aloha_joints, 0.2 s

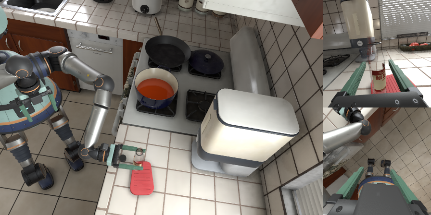R joints 124 0 -79 74 -59 108 -97, 344 51 263, 0 0 -100, 0 -100 0, 80. L joints 99 19 -127 79 -156 98 122, 650 293 101, 68 73 -4, 73 -68 -1, 68. Torso joints 310. Camera 943 20 981, -41 46 -79, 62 78 13
[1.720, 0.327, -2.223, 1.386, -2.723, 1.702, 2.131, 0.85, 2.163, 0.001, -1.374, 1.291, -1.028, 1.885, -1.702, 1.00, 0.310]

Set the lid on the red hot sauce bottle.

[1.725, 0.321, -2.216, 1.414, -2.717, 1.734, 2.136, 0.85, 2.163, 0.001, -1.373, 1.293, -1.027, 1.885, -1.701, 1.00, 0.310]
